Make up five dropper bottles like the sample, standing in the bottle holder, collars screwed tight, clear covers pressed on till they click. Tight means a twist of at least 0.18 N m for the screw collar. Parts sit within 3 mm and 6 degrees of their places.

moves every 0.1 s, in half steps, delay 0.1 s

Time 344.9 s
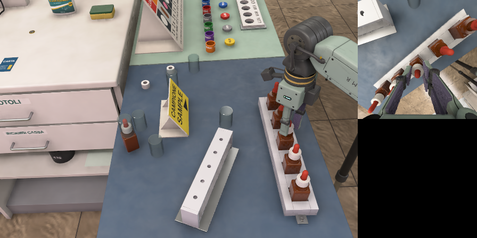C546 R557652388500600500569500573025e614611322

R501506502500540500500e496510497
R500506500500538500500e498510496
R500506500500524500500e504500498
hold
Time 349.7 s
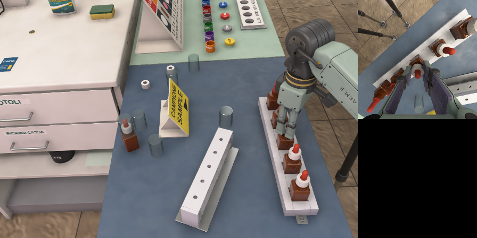C546 R557652388500600501436501423025e607623319

hold
R499506498500500500513
hold
hold
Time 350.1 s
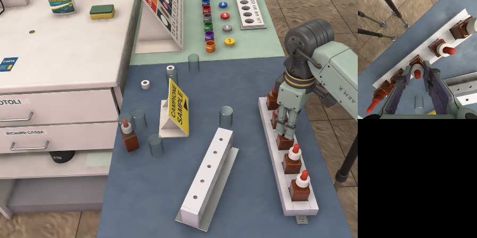C546 R557653388500600501435500424029e607623319

hold
hold
hold
R500498500500496500500e507492501
R500498500500478500500e515478504
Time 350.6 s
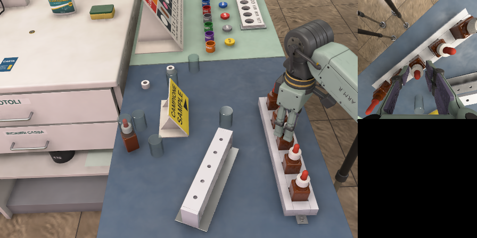C546 R557653388500600500435500424038e607623319

R500498500500454500500e524468504
R500498500500428500500e535454507
R500500500500410500500e544442512
R500500500500400500500e546436517
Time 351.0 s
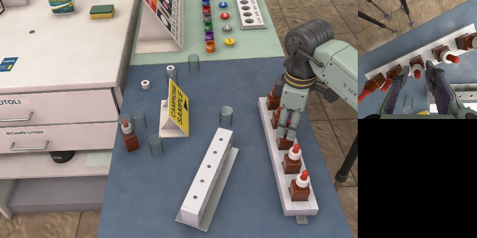C546 R557653388500600500464500407038e612616320

R500500500500400500500e545436523
R500500500501398502500e533454517
R500500500501402502500e515478508
R500500500500400500500e506492504
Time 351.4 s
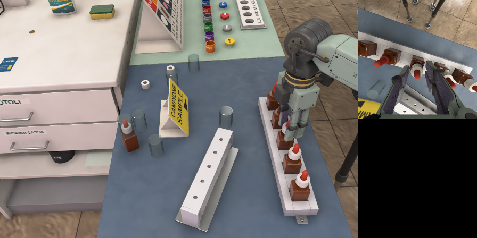C546 R557653388500600500538500407038e620603325

R500500500500400500500e500502500
R500500500500400500500e499504498
R500500500500400500500e503496501
R500502500500398500500e500500500
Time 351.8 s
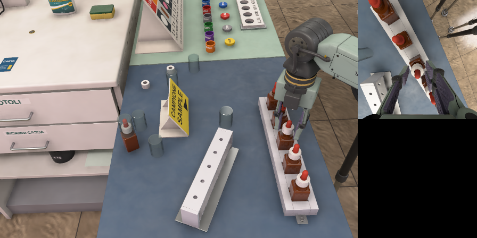C546 R557653388500600500591500458038e621602325

R498500501500400500500e496504497
R498500501500402500500e496506497
R500500500500398500500e497502499
R500500500500400500500e503496501
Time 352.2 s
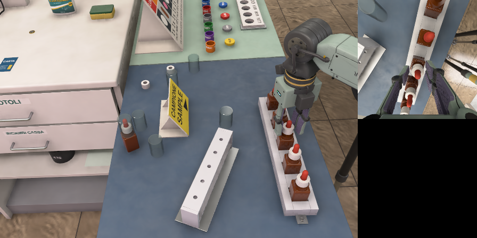C546 R557653388500600500594500533038e621602325

R500500500500398500500e504492503
R500500500500398500500e500500500
R500500500500402500500e494510496
R500500500500402500500e494510496
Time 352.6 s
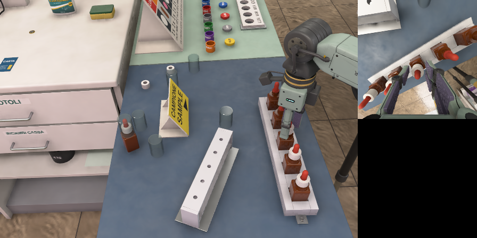C546 R557653388500600500553500585038e621601325

R500500500498400501500e500498500
R500500500498400501500e504494503
R500502500500400500500e503500501
R500500500500398500500e502502499
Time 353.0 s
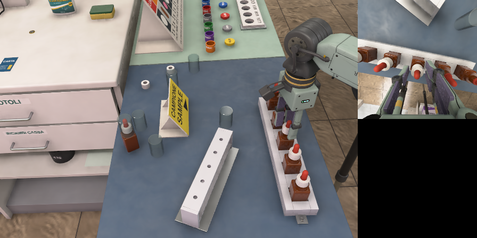C546 R557653388500600499472501596038e621602325

R500500500500400500500e503496501
R500500500500400500500e505494502
R502500499500400500500e502500499
R500500500500398500500e496510495
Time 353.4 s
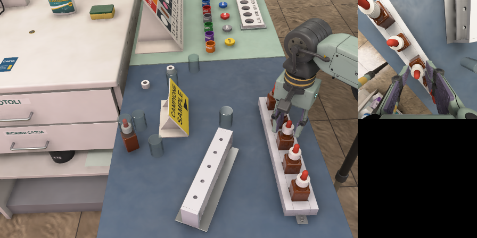C546 R557653388500600500414500551038e621601325

R500500500500402500500e496508495
R500500500500418500500e499502498
R500500500500440500500e507488505
R500500500500466500500
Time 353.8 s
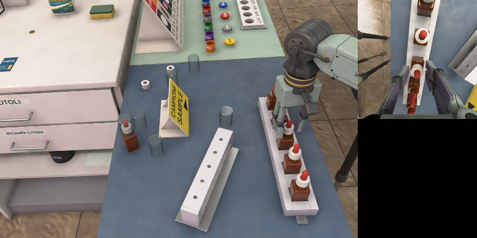C546 R557653388500600500402500482038e621602325

hold
hold
R500500500500500500485
hold
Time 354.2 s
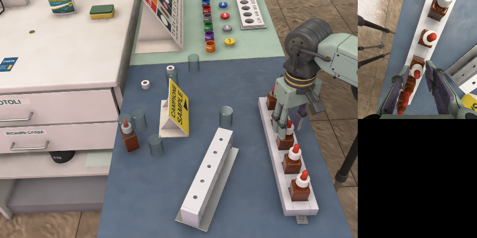C546 R557653388500600500405500468038e622600326

hold
hold
hold
hold
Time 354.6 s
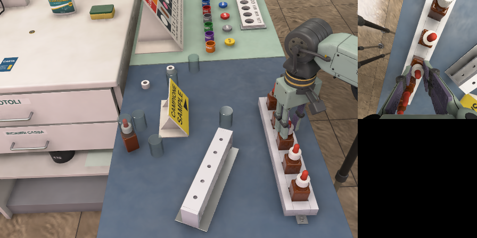C546 R557653388500600500405500468025e622600326

R500500500500502500497
hold
hold
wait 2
R498500501500516500500
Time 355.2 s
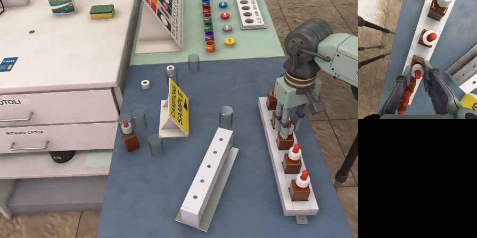C546 R557653388500600500405500468025e622600326

R498500501500532500500
R498500501500538500500
R500500500500538500500
R500500500501538502500
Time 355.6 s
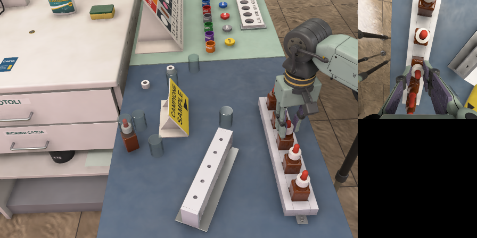C546 R557653388501600500400501491025e619603324

R501500502501540502500
R501502502500540500500
R500502500500540500500e477530489
R500500500500540500500e485522492
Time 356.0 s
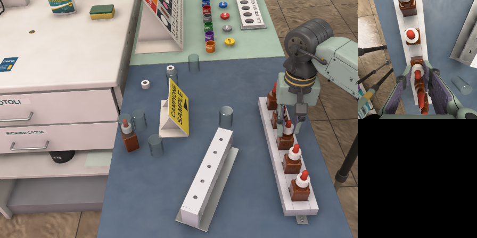C546 R557653388500600500402500520025e616609322

R500502500500538500500e501496502
R500500500500538500500e504496503
R500500500500538500500e495508498
R500500500500538500500e503498501
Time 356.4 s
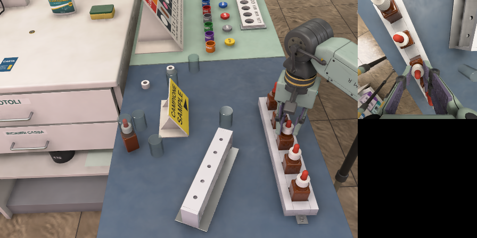C546 R557653388500600500412500548025e615611321

R500500500500538500500e505492502
R499500498500540500500e496506497
R499500498500540500500e499502498
R500500500500538500500e506492504
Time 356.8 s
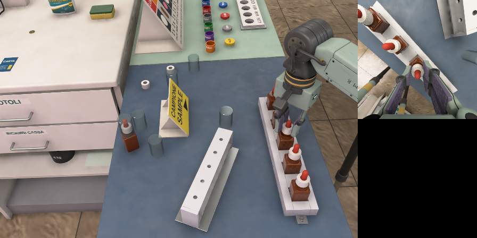C546 R557653388500600500431500572025e615611321

R500500500500538500500e498502501
R499500498500538500500e495506498
R499500498500538500500e504492503
R500500500500540500500e503496501
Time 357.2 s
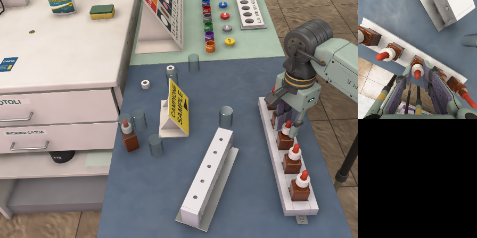C546 R557653388500600500454500589025e615612321

R500500500500538500500e495508498
R500502500500538500500e501496502
R500502500498538501500e504492503
R500502500498538501500e493506499
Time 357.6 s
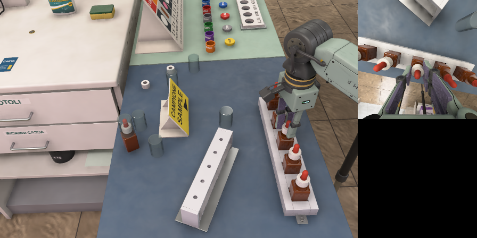C546 R557653388500600500482500598025e615611321

R498502501500540500500e487518495
R498502501500540500500e501498502
R498502501500540500500e504492503
R498502501500538500500e495506498
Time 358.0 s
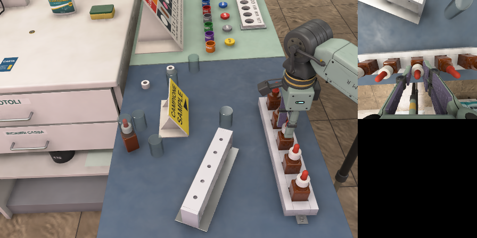C546 R557653388500600500508500600025e614612321

R498502501500538500500e497502499
R500500500500538500500e506490504
R500500500498540501500
R500500500498540501500e495506498
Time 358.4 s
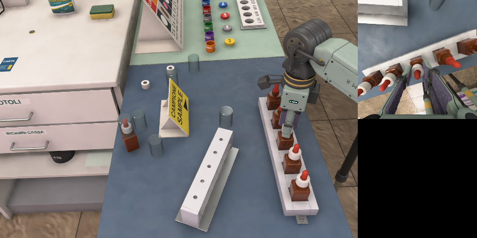C546 R557653388500600500540500592025e614611321

R498500501500540500500e505490502
R498500501500538500500e503494501
R499500498500538500500e495508498
R499502498500540500500e504498500
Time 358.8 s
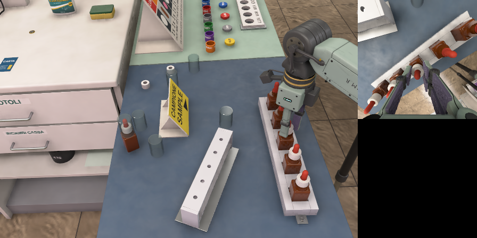C546 R557653388500600500565500576025e614611321

R499502498500538500500e507494501
R500500500499538503500e496508497
R499500498499536503500e499506498
R499500498500522500500e503496501
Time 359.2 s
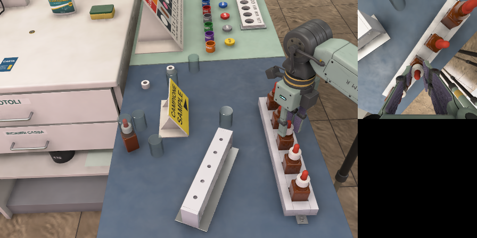C546 R557653388500600500585500553025e614612321

hold
hold
hold
R500500500498516501500
R500500500498534501500e498502501
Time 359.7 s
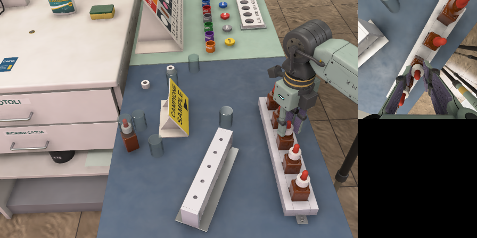C546 R556653388500600500588500548025e614612321

R500502500500540500500e506490504
R500502500500538500500
R500500500500538500500e496506497
R498500501500540500500e505492502
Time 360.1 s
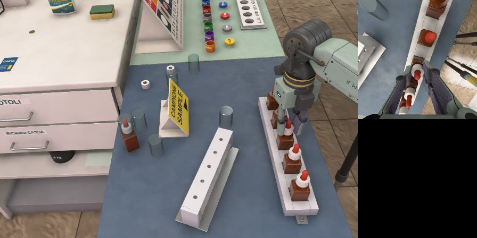C546 R557653388500600500597500523025e614612321

R500500500500540500500e503494501
R501500502501538502500e496508497
R500500500501538502500e504498500
R500500500498540501500e504492503
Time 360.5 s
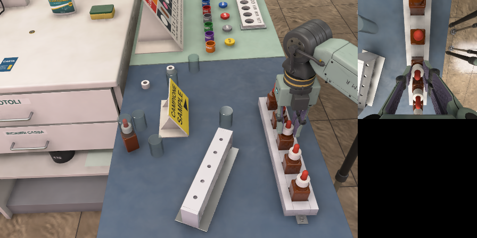C546 R557653388500600500600500494025e614612321

R498500501498540501500e496506500
R498500501500538500500e500504500
R498500501500538500500e505492502
R500502500500538500500e499502498
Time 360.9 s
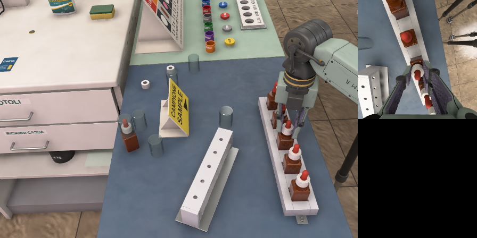C546 R557653388500600500594500465025e614612321

R501502502501540502500e498508496
R501502502501540502500e507494501
R501502502500540500500e503496501
R498502501500538500500e494510496
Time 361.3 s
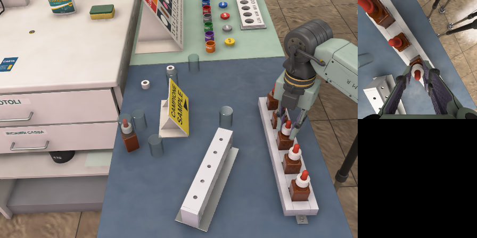C546 R557653388500600500581500442025e615611321

R498500501500538500500e503498501
R498500501500538500500e505494502
R498500501500538500500e496510495
R498502501500538500500e490518494
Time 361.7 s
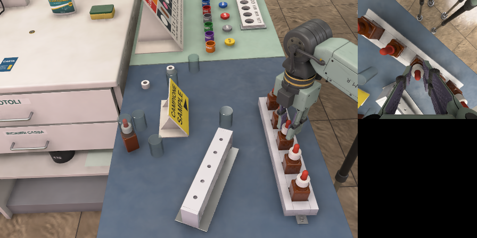C546 R557653388500600500558500418025e615611322

R500502500501538502500e504500498
R500502500501540502500e506496499
R500502500500538500500e496510497
R499502498500538500500e500506500
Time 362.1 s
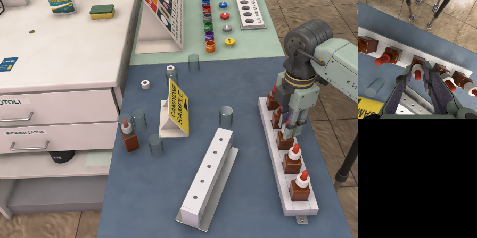C546 R557653388499600500531500405025e614612321

R499500498500538500500e508492503
R500500500500538500500e502500499
R500500500500540500500e496508497
R499500498500540500500e505494502
